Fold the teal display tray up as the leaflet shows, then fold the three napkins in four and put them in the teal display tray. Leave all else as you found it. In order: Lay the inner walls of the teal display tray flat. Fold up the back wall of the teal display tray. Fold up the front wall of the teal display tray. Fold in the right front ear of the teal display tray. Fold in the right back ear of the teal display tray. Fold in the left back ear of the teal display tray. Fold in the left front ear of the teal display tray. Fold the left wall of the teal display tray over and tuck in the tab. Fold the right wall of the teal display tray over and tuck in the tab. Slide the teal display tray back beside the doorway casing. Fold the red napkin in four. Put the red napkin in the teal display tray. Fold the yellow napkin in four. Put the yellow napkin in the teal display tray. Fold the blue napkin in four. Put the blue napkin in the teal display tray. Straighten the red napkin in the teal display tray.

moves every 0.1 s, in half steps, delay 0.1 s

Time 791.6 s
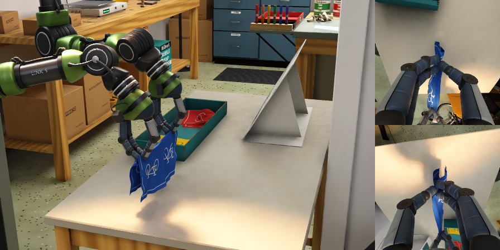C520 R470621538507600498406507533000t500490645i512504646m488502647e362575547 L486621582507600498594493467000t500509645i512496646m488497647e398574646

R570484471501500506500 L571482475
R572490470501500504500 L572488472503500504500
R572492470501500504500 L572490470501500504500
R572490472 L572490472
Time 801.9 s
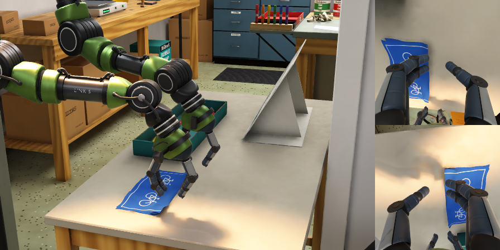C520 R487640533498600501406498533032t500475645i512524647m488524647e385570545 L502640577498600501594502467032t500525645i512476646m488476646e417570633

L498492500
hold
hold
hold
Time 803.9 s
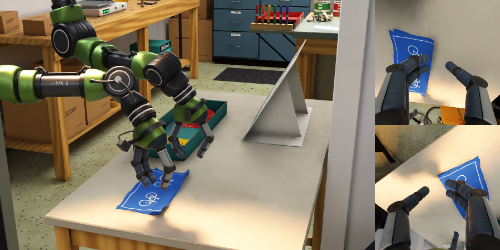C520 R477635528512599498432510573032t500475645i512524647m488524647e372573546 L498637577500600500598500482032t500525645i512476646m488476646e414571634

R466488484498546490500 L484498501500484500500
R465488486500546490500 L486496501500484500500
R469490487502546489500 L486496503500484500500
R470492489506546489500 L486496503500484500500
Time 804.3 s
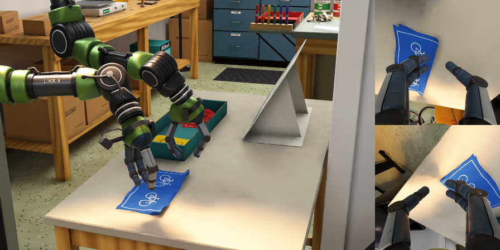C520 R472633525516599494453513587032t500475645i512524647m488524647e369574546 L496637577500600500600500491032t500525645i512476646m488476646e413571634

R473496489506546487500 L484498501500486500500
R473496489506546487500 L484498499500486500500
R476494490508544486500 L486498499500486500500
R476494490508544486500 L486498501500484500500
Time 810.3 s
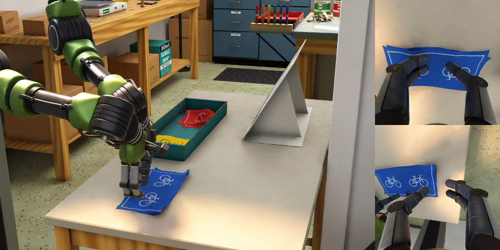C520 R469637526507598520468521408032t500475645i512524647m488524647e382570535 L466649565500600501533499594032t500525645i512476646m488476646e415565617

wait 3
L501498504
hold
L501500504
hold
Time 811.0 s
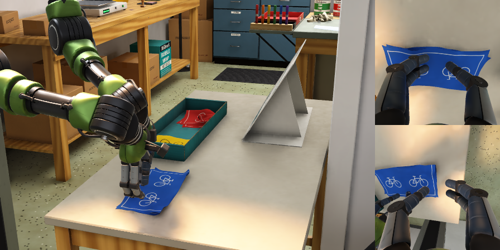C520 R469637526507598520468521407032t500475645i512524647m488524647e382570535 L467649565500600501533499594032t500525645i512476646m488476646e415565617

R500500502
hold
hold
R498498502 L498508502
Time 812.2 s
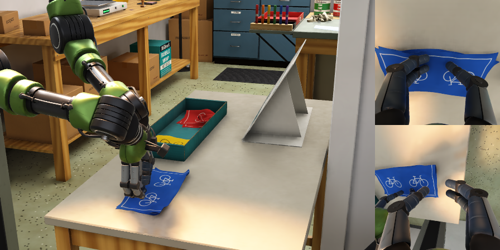C520 R469637526507598520468521407032t500475645i512524647m488524647e383570535 L467654565500600500533500594031t500525645i512476646m488476646e417564614

Lt500500501i500500501m500499501
hold
hold
L499504504498500500500i500499501
L499506504496500501500
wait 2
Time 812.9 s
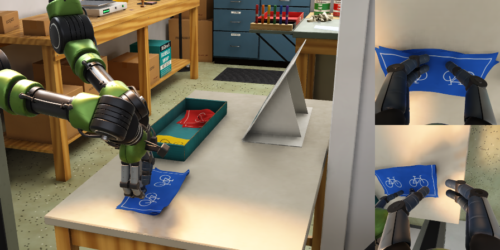C520 R469638526507598520468521407032t500475645i512524647m488524647e383570535 L467654565500600499533500594031t500525646i512476647m488476647e417564615

L498506502498500502500t500501500
hold
hold
Lt500496500i500504500m500505499
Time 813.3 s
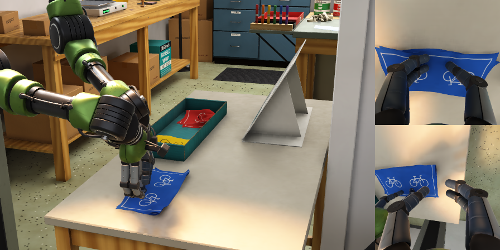C520 R469638526507598520468521407032t500475645i512524647m488524647e383570535 L467654565499600499533501594031t500525645i512476647m488476647e417564615

Li500505500m500506500
Li500505500
Lt500496500i500505500m500505500
Lt500496501i500505500m500505500
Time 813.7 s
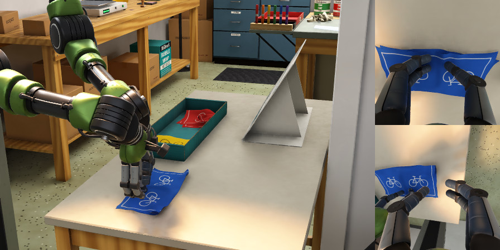C520 R469638526507598520468521407032t500475645i512524647m488524647e383570535 L467654565499600499533502594024t500522645i512480647m488481647e417564615

Li500505500m500505500
Lt500496500i500505500m500505500
Lt500495500i500505500m500505500
Lt500495500i500505500m500506500
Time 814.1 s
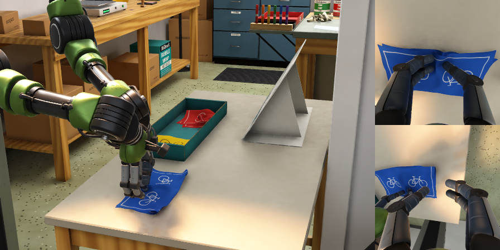C520 R469637526507598520468521407032t500475645i512524647m488524647e383570535 L467654565499600499533501594014t500518645i512486647m488486647e417564615

L496506503500500500500t500496500i500505500m500505500
Lt500496500i500505500m500506500
Lt500501500i500505500m500506500
L497506505i500506500m500506500
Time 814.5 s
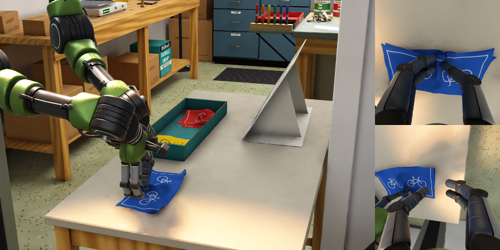C520 R469637526507598520468521407032t500475645i512524647m488524647e383570535 L467654565500600499533501594007t500515646i512489647m488492647e417564615

Li500501500m500506500
L497506507502500500500t500498499i500502499m500502499
L497506507t500493498i500504498m500504498
Lt500489496i500507497m500506496
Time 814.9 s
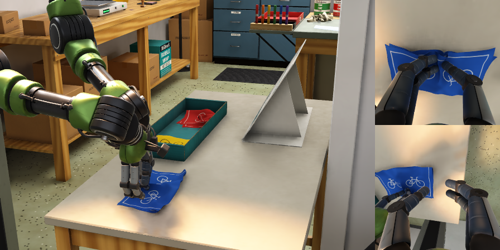C520 R469638526507598520468521408032t500475645i512524647m488524647e383570535 L467654565500600499533501594005t500516645i512492646m488496647e417564615

Lt500488495i500509496m500508496
Lt500490496i500507497
hold
Li500505498
hold
R499498504i500499500 L497502505498500500500
R503500516t500504499i500497499m500497499 L499498504488500502500
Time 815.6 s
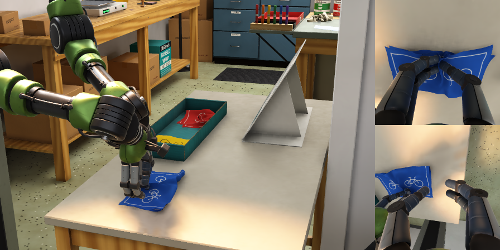C520 R469637526507598520468521407032t500475645i512524647m488524647e383570535 L467655565500600500533500594000t500513644i512495645m488497646e417564615

R509502529t500502500i500499500m500498500 L499494506478498504500
R514502544498500500500t500504499i500497499m500496499 L500492508469498506500
R518502554494500501500t500499500i500501500m500501500 L498492511462498505500
R519502557492500501500i500500501m500500501 L498490511458498506500
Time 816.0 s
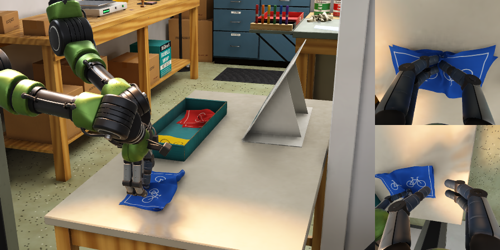C520 R471638531507598519468520407026t500478645i512521646m488521646e383570536 L467654565498599487532513594000t500512644i512495645m488497646e413568624

R521504559491500504500t500499501i500501501m500501501 L498492509458498506500
R524508563491500504500 L499492506460498505500
R527512568489500504500 L499496506462498503500
R528514574487500505500 L499498504462496503500
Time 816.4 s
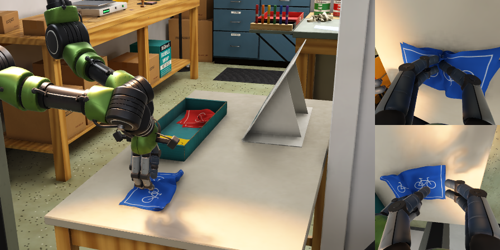C520 R474639540505599514468515407028t500477645i512522647m488522647e384570539 L467653566495594466530534589000t500512644i512495645m488497646e409571632

R526514574486500503500 L499500506464496505500
R525514567488500502500 L499500504476496502500
R521516555488500502500
R519518547489500504500 L498498500496500499500
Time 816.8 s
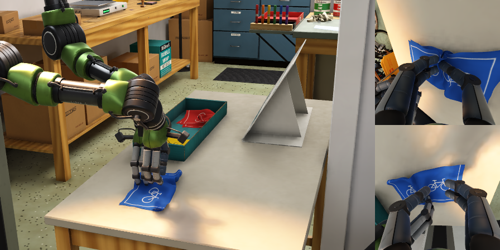C520 R479642552502600507468507406028t500477646i512522647m488522647e388569543 L467652566494585448527552581000t500512644i512495645m488497646e405573639

R516518542491500504500
R512512530
hold
hold
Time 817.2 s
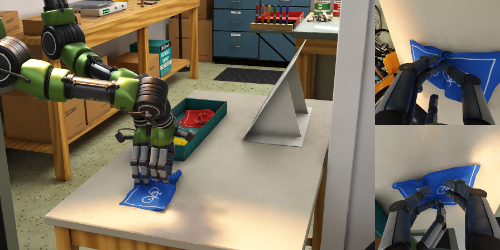C520 R482645560500600500468500405028t500477646i512522647m488522647e393567546 L467652566495584446528553580000t500512644i512495645m488497646e404573640

hold
L498500500
hold
R498500500
hold
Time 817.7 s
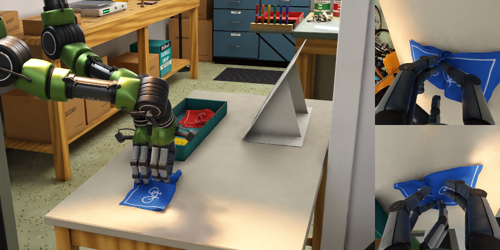C520 R482645560500600501468501405028t500477646i512522647m488522647e393567546 L467652566495584446528553580000t500512644i512495645m488497646e404573640

R498500498 L498500498
R498500498
hold
hold
hold
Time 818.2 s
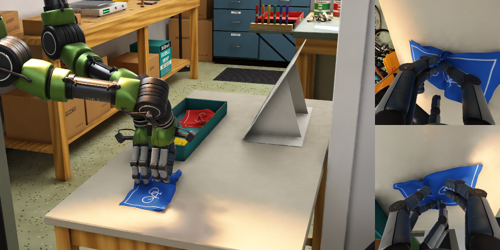C520 R482645560500600501468501405028t500477646i512522647m488522647e393567546 L467653566495584446528553580000t500512644i512495645m488497646e405573640

R495516493494500501500
R492534487489500504500
R494542491487500505500
R498536500
R502524512
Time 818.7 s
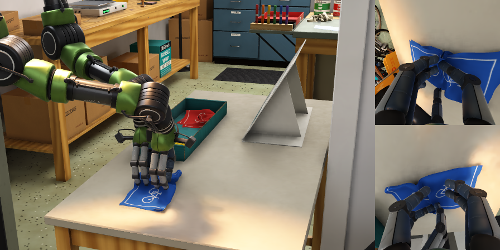C520 R481650558498600496468495405028t500477646i512522647m488522647e394566546 L467653566495584446528553580000t500512644i512495645m488497646e405573640

R503512516
R503506518
R503502518
R503502518502500498500
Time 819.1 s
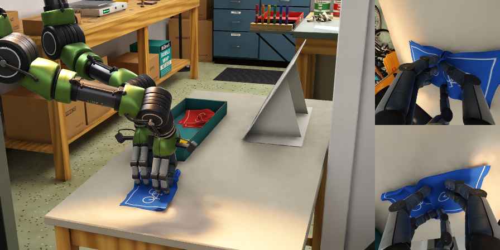C520 R482653560498600494468494406028t500477646i512522647m488522647e397565547 L467653566495584446528553580000t500512644i512495645m488497646e405573640

R505502515504500497500
R505502513
R505502513504500499500t500499500
R504504509504500499500
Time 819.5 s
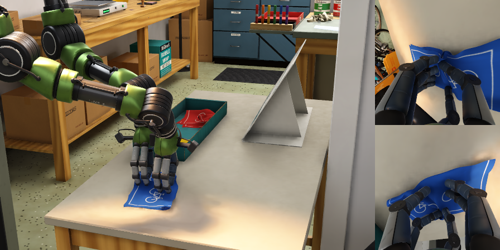C520 R483654563499600495468495405028t500477646i512522647m488522647e398565547 L467653566495584446528553580000t500512644i512495645m488497646e405573640

R501506504506500499500
Lm500506497
hold
R498504500
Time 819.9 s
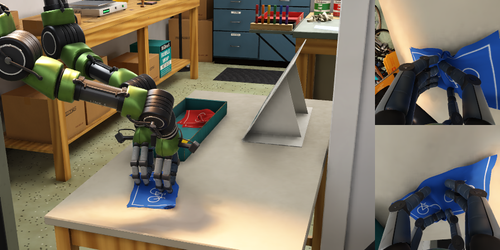C520 R484654564499600498468498405027t500478645i512522647m488522647e399564547 L467653566495584446528553580000t500512644i512495645m488497646e405573639

Rt500498501
hold
R498504498502500498500t500497501i500499500
R497502496511500496500m500499500
R495500497519500492500
R497500496519500492500t500497501
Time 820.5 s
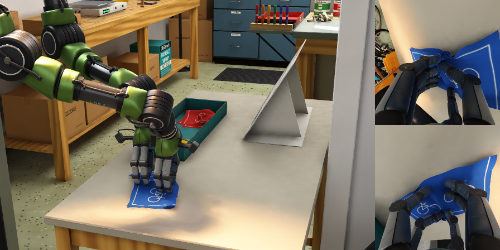C520 R484654564500600501468501405028t500477646i512522647m488522647e398565546 L467653566495584446528553580000t500512644i512495645m488497646e405573639

Rt500499500m500500499
Rt500501500
Ri500501500m500501500
hold
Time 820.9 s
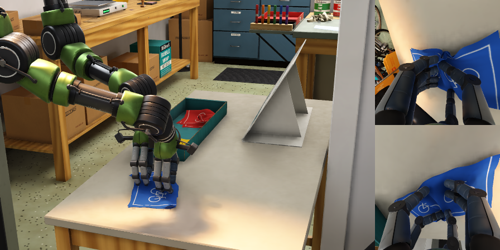C520 R484654563503600508468508406029t500475646i512521646m488521646e397565545 L467653566495584446528553580000t500512644i512495645m488497646e405573639

hold
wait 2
R500500508t500496500i500505501m500505501
R501500516t500491500i500513501m500512501
R503500516i500514500m500514500
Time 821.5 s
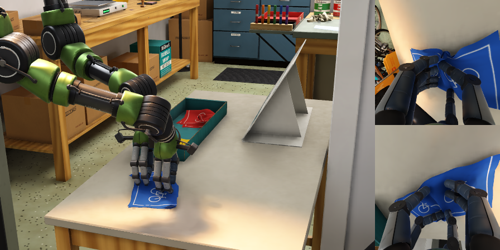C520 R484654564503600508468509406032t500475646i512523646m488524646e398565546 L467653566495584446528553580000t500512644i512495645m488497646e405573639

Ri500512499m500512500
R499504506491500504500i500509499m500509500
R499506504483500507500i500506500
R497506505483500505500i500503501m500504501
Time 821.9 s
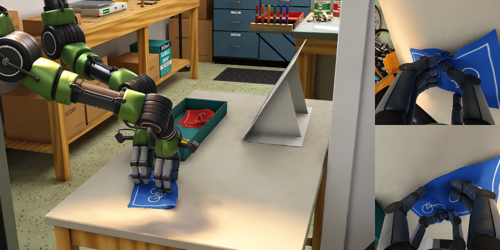C520 R485654566502600507468507406049t500468646i512535646m488534646e399565546 L467653566495584446528553580000t500512644i512495645m488497646e405573640

Rt500504499i500499501m500500501
Rt500510498i500493500m500494500
R496502499t500514497i500489499m500489499
Rt500512497i500489499m500489499
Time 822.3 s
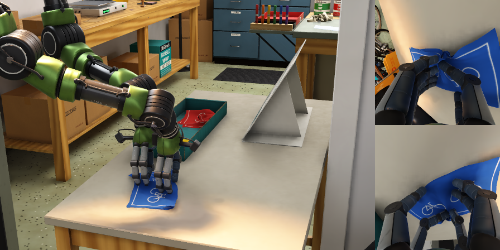C520 R485654566500600499468499405047t500471645i512536646m488535646e400564548 L467653566495584446528553580000t500512644i512495645m488497646e405573640

Rt500506498
Rt500502500
Rt500499501
Rt500498502i500500501
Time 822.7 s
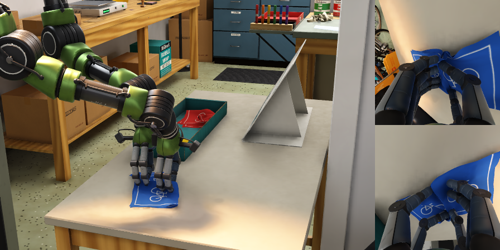C520 R485655566500600499468499405027t500482643i512526645m488525646e400564548 L467653566495584446528553580000t500512644i512495645m488497646e405573639

R498498500506498499500m500500501 L498498500498498498500
R496496499513494495500i500501501 L498498500495496497500
R492496500513486495500t500499501 L498498500493496495500
R488498500508474499500 L498498502493494493500
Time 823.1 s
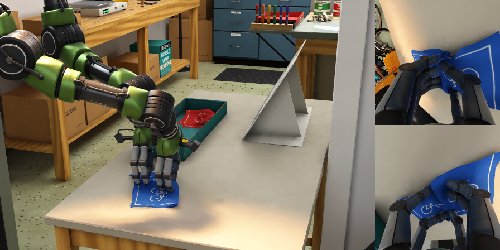C520 R485654566501600502469502405029t500480644i512526646m488525646e399564547 L467652566496584445527554580000t500512644i512495645m488497646e404573640

R488502502496472501500t500491501i500502501m500503501 L498498502493494493500
R493506503486478503500t500488500i500506500m500508500
R495506505484488503500i500507500m500510500
Ri500508500m500510500
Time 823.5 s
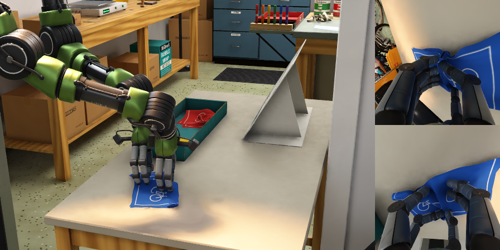C520 R483654566501600501484501401039t500471645i512528646m488527646e401563548 L467652566500581442527556579000t500512644i512495645m488497646e402574642

Ri500506501m500508501
Rt500497501i500501500m500502500
Rt500497501i500499500m500498500
Rt500496501i500498500m500497500
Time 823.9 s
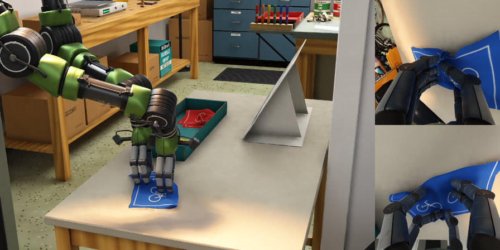C520 R483655567500600498485498401048t500469645i512533646m488534646e402563548 L467652566500581442527556579000t500512644i512495645m488497646e402574642

hold
R496504501
Rt500496502
hold
Rt500495502
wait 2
Rt500495501
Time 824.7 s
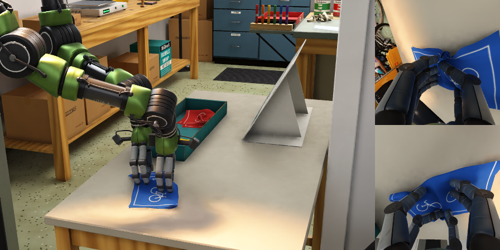C520 R483654566500600499485499401048t500467646i512532647m488532646e402563548 L467652566500581442527556579000t500512644i512495645m488497646e402574642

hold
hold
Rt500494501
hold
hold
Rt500495500
hold
hold
hold
Rt500497501
hold
hold
hold
Rt500498501
hold
hold
hold
Rt500498501
hold
hold
hold
Rt500499500
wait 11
Rt500500501
hold
hold
hold
hold
hold
hold
hold
hold
Rt500499500
hold
hold
hold
hold
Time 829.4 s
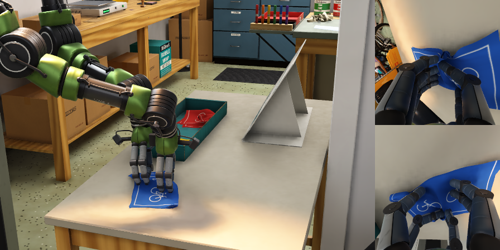C520 R483654567500600498485499401048t500467645i512532647m488532646e402563548 L467652566500581442527556579000t500512644i512495645m488497646e402574642

hold
R496504499
hold
R496504499500502500500
hold
Rt500501500
hold
R498504498500500500500
hold
R496502499
